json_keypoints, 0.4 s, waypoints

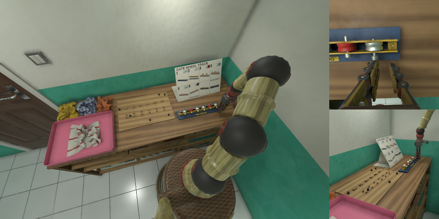R 449 -415 50, -1 0 -100, 0 -100 0, 23. Base. Camera 43 169 932, 50 -13 -85, -25 -97 0
{"arm": {"points": [449.4, -415.7, 170.4, 448.7, -393.6, 50.5, 448.8, -436.8, 50.3]}, "base": [0.0, 0.0, 0.000]}

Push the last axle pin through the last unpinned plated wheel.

{"arm": {"points": [456.2, -415.6, 170.0, 455.5, -393.6, 50.1, 455.6, -436.8, 49.9]}, "base": [0.0, -0.1, 0.000]}
